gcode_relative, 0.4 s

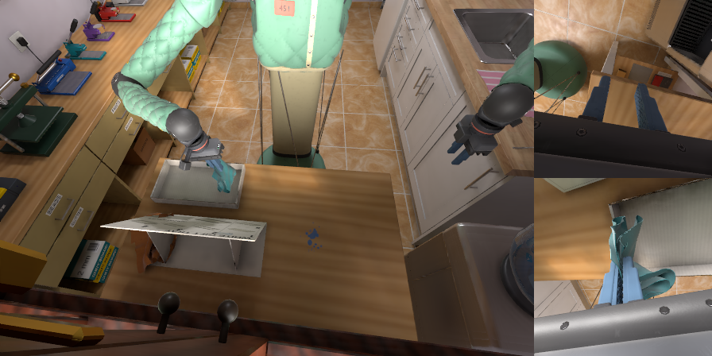R 580 -234 186, 1 25 -97, 0 -97 -25, 4. L 507 515 228, 0 0 -100, 100 3 0, 33. Base. Camera 1025 19 868, -52 -10 -85, -11 99 -5

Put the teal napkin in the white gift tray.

T1 G91 G1 X-2.0 Y2.1 Z-11.6 A0.9 B0.3 C0.3 S0.0
